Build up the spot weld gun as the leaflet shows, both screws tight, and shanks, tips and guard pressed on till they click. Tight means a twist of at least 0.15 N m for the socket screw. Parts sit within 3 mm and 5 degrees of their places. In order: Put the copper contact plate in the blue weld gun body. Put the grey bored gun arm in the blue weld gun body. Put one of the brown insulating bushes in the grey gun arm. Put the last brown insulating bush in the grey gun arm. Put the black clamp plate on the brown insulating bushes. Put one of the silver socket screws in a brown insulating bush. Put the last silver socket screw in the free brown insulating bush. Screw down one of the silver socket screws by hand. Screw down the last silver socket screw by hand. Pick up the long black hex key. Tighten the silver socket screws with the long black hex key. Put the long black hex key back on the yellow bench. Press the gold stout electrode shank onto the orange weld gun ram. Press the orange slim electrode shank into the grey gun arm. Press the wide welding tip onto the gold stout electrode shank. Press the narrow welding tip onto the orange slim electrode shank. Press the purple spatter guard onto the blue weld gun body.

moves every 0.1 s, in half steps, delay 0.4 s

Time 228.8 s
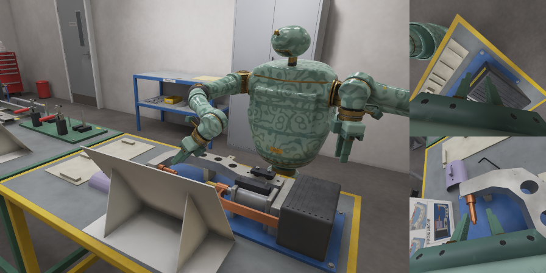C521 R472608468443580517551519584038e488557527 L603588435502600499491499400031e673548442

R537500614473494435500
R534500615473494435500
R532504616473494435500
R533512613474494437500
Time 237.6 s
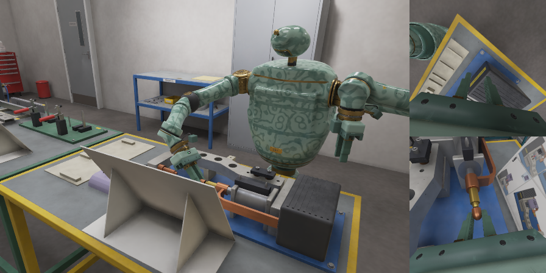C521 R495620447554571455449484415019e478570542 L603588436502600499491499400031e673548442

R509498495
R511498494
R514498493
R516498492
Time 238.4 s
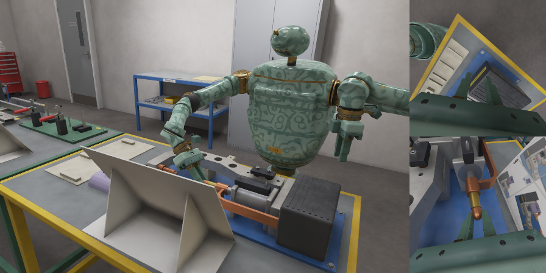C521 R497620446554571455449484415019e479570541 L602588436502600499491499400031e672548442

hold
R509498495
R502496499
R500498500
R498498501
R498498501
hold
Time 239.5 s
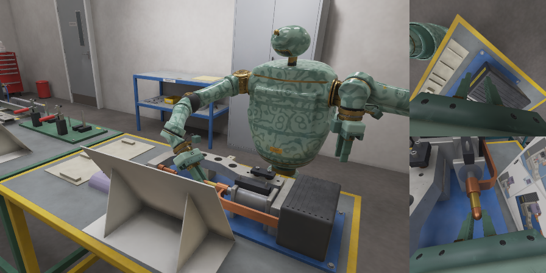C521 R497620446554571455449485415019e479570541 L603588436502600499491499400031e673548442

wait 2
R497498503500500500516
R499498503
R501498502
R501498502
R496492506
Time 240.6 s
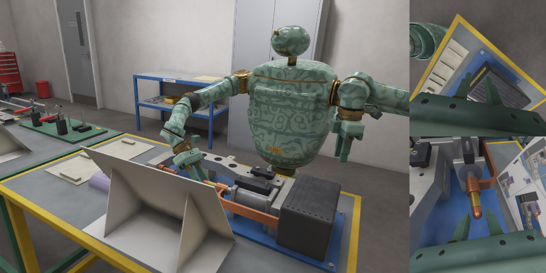C521 R497620446554571455449485415035e479570541 L603588436502600499491499400031e672548442

R499430539468458524500
R506440549463452528500
R512458559463450528500
R514472565463450528500
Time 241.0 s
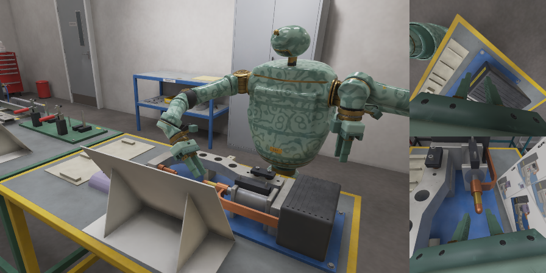C521 R493611451555570455457477413035e475567546 L603588436502600499491499400031e673548442

R516482564463450528500e482504557
R518492564461450528500e486508558
R518496564460450526500e490514556
R516498564460450526500e492516556
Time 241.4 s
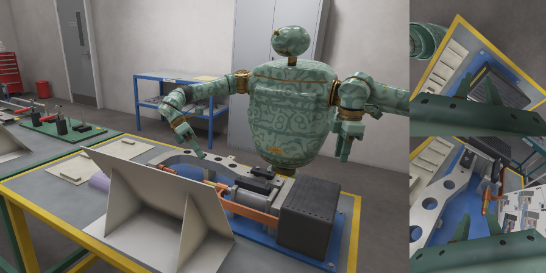C521 R494600461555570455494449414035e470564556 L603588436502600499491499400031e673548442

R515500562462450526500
R515502562460450526500
R515500562460450526500
R515500562460450526500
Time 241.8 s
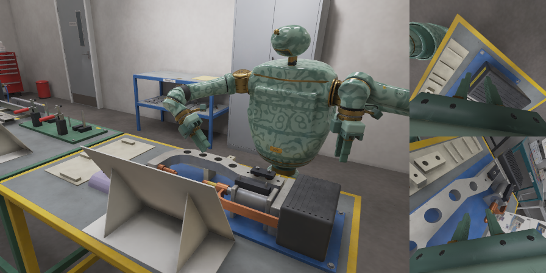C521 R497598474557569455534430437035e467566569 L603588436502600499491499400031e673547442

R515502561460450526500
R515506561460452525500
R515510561460452525500
R517520560460452525500
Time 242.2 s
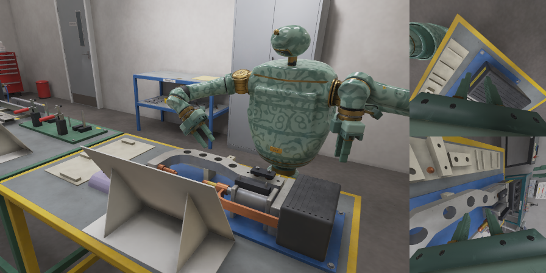C521 R500598486559568456565428475035e466569581 L603588436502600499491499400031e673547442

R517530555458452525500
R515540550458454525500
R511550545458454525500
R507562533457454523500
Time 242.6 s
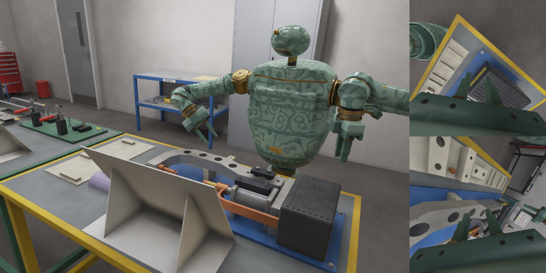C521 R503599498561566457578441521035e467571593 L603588436502600499491499400031e673547442

R507570525459454523500
R507572519461458522500
R505568515467464520500
R503554509479478514500
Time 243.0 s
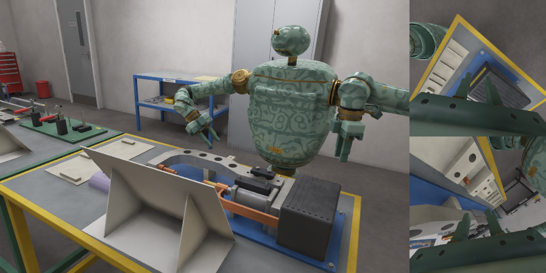C521 R507607508564565458573469561035e469573603 L603588436502600499491499400031e673547442

R499538504
R501522502498498501500
R500512500
hold
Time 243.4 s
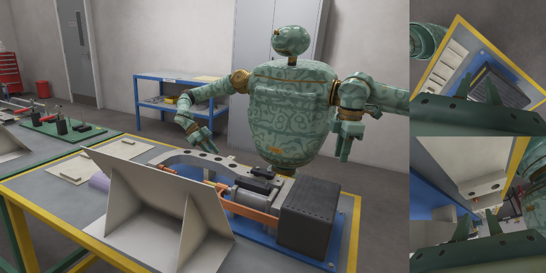C521 R509622511566563460554497584035e472579606 L603588436502600499491499400031e673547442

hold
R500500500
hold
hold
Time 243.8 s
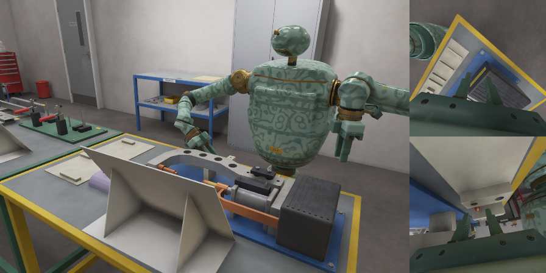C521 R509626512566563460553499585035e473582606 L603588436502600499491499400031e673547442

hold
R514514493
R529528486e502518482
R533528484
R523520488
R514512493
R506506498
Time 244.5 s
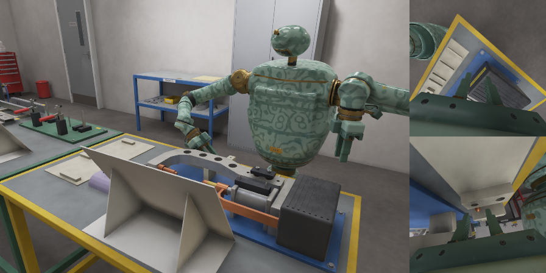C521 R509628511566563460553499585035e473583605 L603588436502600499491499400031e673547442

R502502499
R502500499
hold
hold
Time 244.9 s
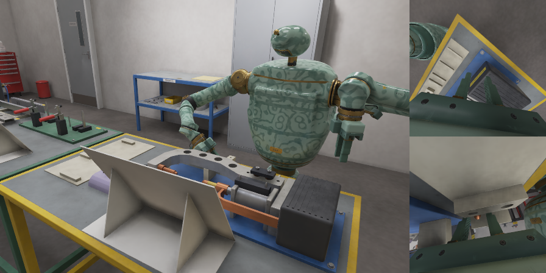C521 R515632508566563460553499585035e474586602 L603588436502600499491499400031e673548442

hold
R501500502500500500465
hold
hold
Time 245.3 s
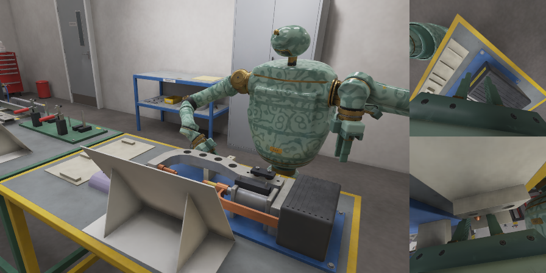C521 R515633508566563460553499585035e474587602 L603588436502600499491499400031e673548442

hold
hold
R500498500
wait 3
R500486500
R500470500
R501448502
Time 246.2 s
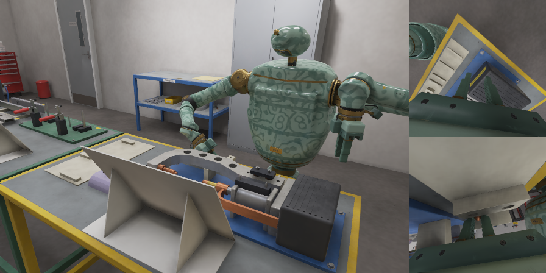C521 R515633508566563460553499585016e474587602 L603588436502600499491499400031e673548442

R502428499
R501410497
R498400494501500504500
R488402479508500516500
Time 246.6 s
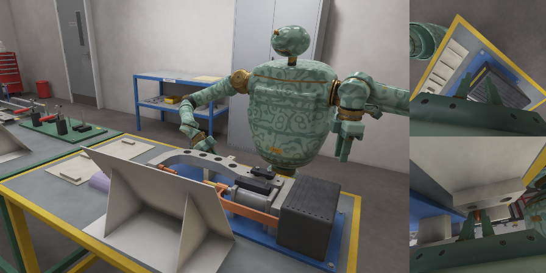C521 R515629508566563460553499585016e474585602 L603588436502600499491499400031e673548442

R474414460515502531500
R463438441521504543500
R454460429525504553500
R449476425527506559500
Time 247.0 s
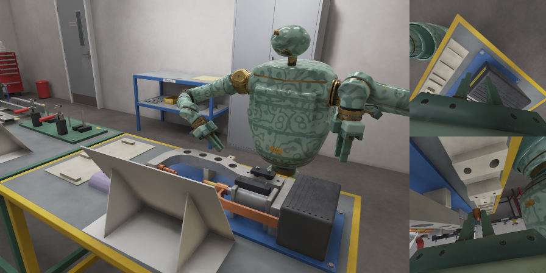C521 R514610507564566460553500585016e471578602 L603588436502600499491499400031e673548442

R446482423527506560500
R444488424527506560500
R440494425527506560500
R443500427525506561500
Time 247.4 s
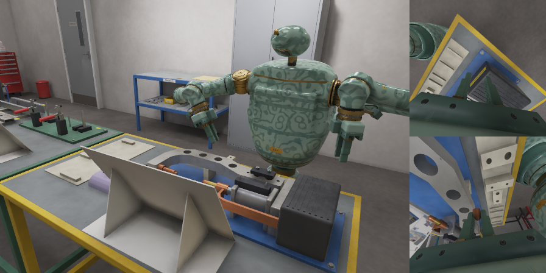C521 R506598494538588471554503584016e466571582 L603588436502600499491499400031e672548442

R445506426525506561500
R447512425527506560500
R447522427527504560500
R450540430524504557500
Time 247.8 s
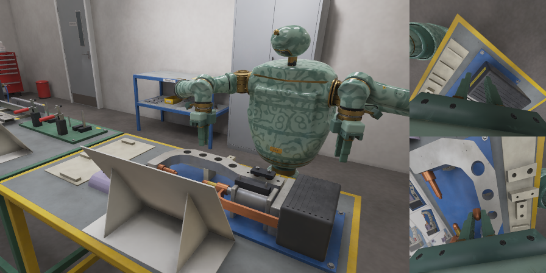C521 R494597478497600491555510583016e470557554 L603588436502600499491499400031e672547442

R456558439521504550500
R468572462514500535500
R480576484507498521500
R489564498
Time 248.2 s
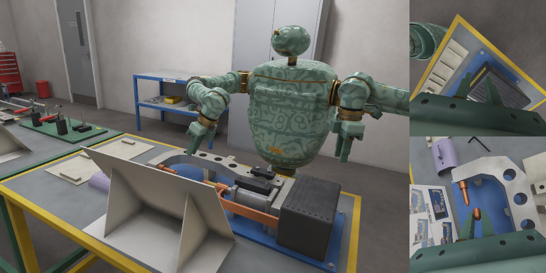C521 R482600463456589511553516583016e485551530 L603588436502600499491499400031e672547442

R494546502
R499528503
R501514504
R501506504
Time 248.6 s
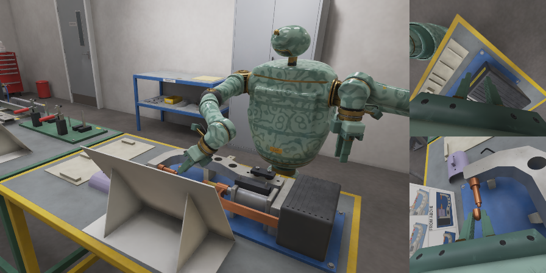C521 R476614456438576520551519584016e502561517 L603588436502600499491499400031e672548442

hold
hold
hold
hold
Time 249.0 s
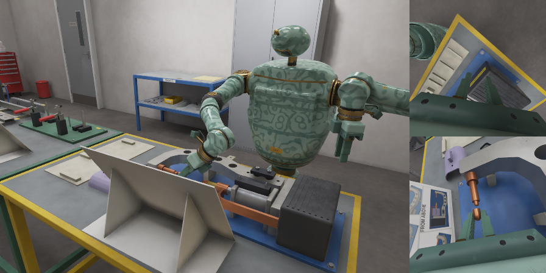C521 R475619456438576520551519584016e503564517 L603588436502600499491499400031e673548442

R498500505
R493500509501500502500
R493500509
R494498506
R492498507
R489498506
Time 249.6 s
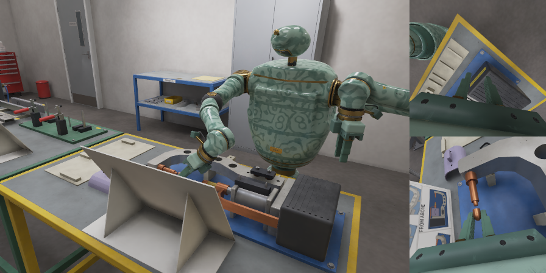C521 R475620456438576520551519584016e503565517 L603588436502600499491499400031e673548442

R489498506
R490498508
R492500507
R492500507
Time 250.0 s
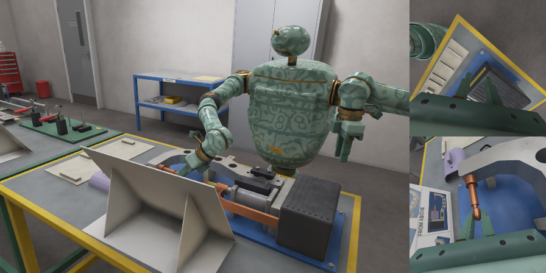C521 R473620458438576520550519584016e501565519 L603588436502600499491499400031e673548442

R488500508
R486500509
R484500510
hold
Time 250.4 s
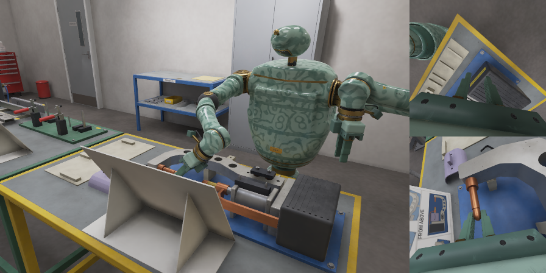C521 R472620459438576520550519584016e499565520 L603588436502600499491499400031e673548442

hold
hold
R494500506
R499500504
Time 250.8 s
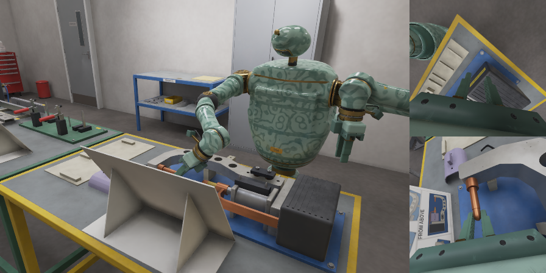C521 R472620459438576519550519584016e498565520 L603588435502600499491499400031e673548442

R503500501
R504500501
hold
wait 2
R504500501
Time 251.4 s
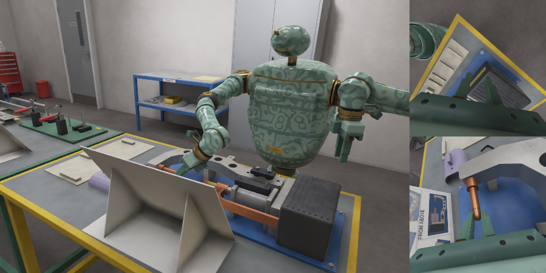C521 R472620459438576519550520584016e499565520 L603588436502600499491499400031e672548442

R506500500
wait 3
R504500501499500498527
R501500504
hold
R501496502
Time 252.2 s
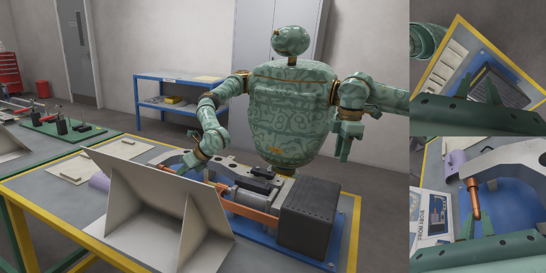C521 R472620459437575520550520584016e500565520 L603588436502600499491499400031e672548442

R506490500
R515478499
R518456502499502498500
R512438511497502497500
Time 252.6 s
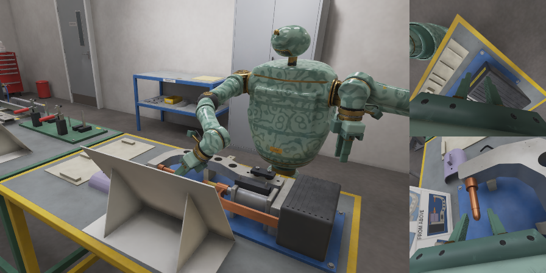C521 R472620459438576520550519584043e499565520 L603588436502600499491499400031e673548442

R486432534495502491500
R463436557490504484500
R445452574489504481500
R440472584489504481500
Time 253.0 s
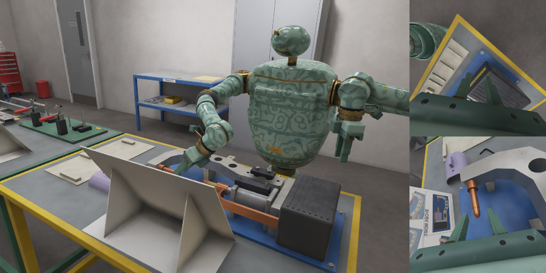C521 R475613459439577519551520584043e498562520 L603588436502600499491499400031e673548442

R437488587488506479500
R436496590488506479500
R434502591488506477500
R433502589488506477500
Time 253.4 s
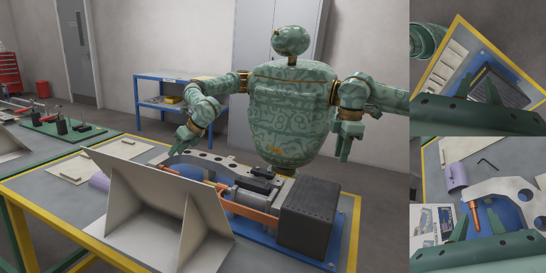C521 R467602471447584514554520582043e483554532 L603588436502600499491499400031e673548442

R435502588488506477500
R437502586490506476500
R438502585489506474500
R437500587487506475500
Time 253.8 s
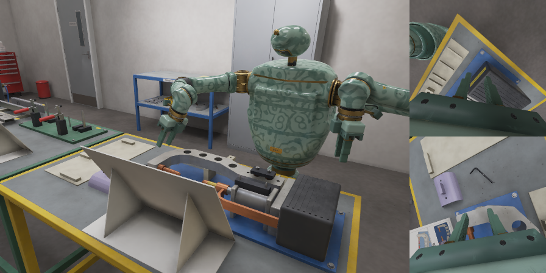C521 R454601489462592508560519578043e469555555 L603588436502600499491499400031e673548442

R437498587488506477500
R435500588490506476500
R438502585490506478500
R440500584490506478500
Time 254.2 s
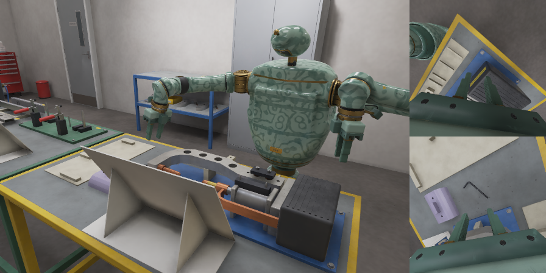C521 R440601507479598500566514573043e464557576 L603588436502600499491499400031e673548442

R441504586491506480500
R441508586492506482500
R445514578494504483500
R450520568495504485500
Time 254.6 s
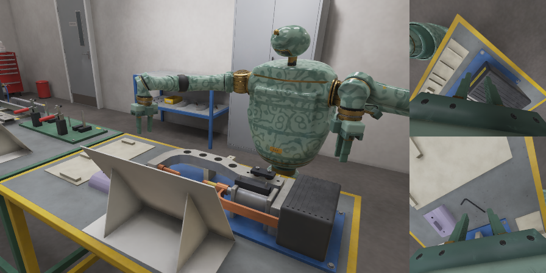C521 R427601526495600493571508570043e464557592 L603588436502600499491499400031e673548442

R461518552
R475514536499500498500
R488506519
R496502506
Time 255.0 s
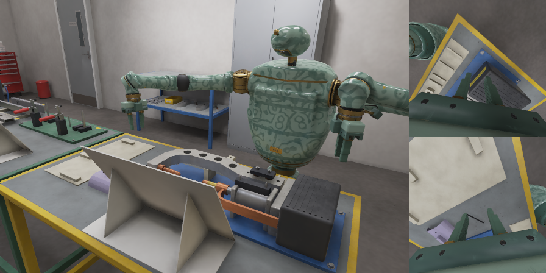C521 R415604543509599487574502567043e465557597 L603588436502600499491499400031e673548442

hold
hold
hold
B502499504
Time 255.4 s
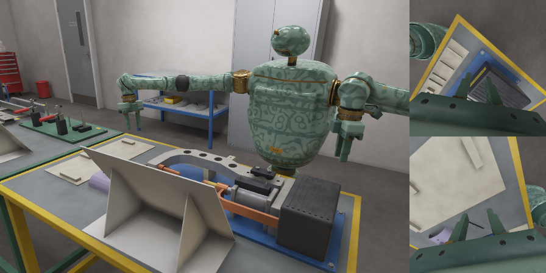C521 R410606550512598485575501567043e465558596 L603588436502600499491499400031e673548442

B507498512
B512496520
B517494528
B520492534
B523492539
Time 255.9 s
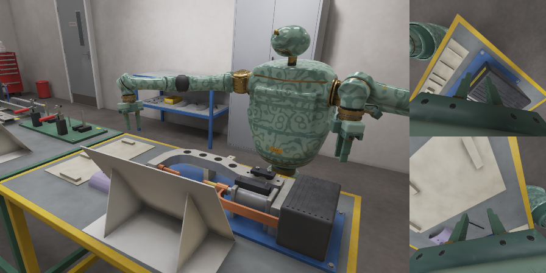C521 R410606549511598486574501567043e465558595 L603588436502600499492499400031e673548442

B525491542
B525491543
B524491541
B523492539
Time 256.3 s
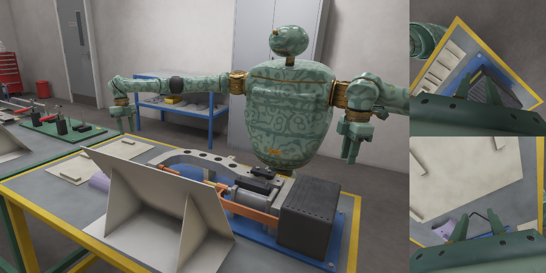C521 R406606530513598487569501572043e457558580 L607588432502600499499499400031e676548444

B521493535
B517494529
B513495521
R501498504 B508497512
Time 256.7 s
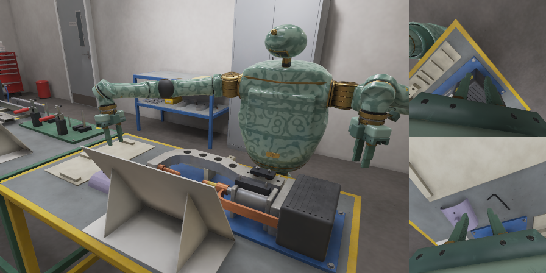C521 R403606499514598489560501580043e447558556 L615588427502600500512499401031e682548447

hold
hold
hold
hold
